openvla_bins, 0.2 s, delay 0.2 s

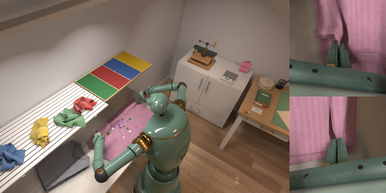R -78 52 2048, -68 54 50, -70 -67 -23, 2. L -370 349 1708, -17 11 98, 42 91 -3, 4. Base. Camera 2302, 8 -71 -70

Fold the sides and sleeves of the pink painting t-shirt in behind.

128 128 128 128 128 128 7 128 129 128 128 128 128 8 128 128 128
